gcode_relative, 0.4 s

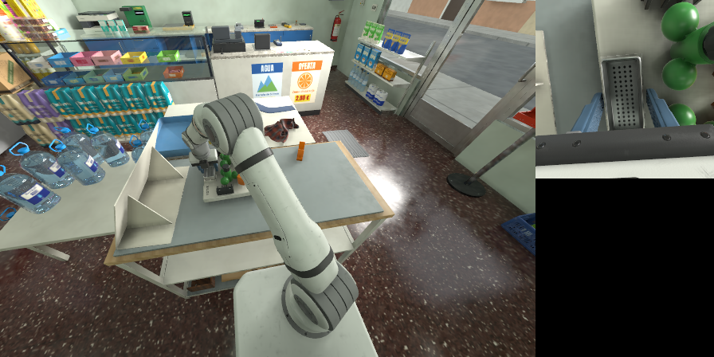R 643 300 72, 22 0 -97, 2 -100 1, 56. Base. Camera 1 136 678, 66 -12 -74, -18 -98 0

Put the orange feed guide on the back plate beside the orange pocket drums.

G91 G1 X0.6 Y-4.0 Z33.7 A0.1 B0.5 C-1.5 S95.3
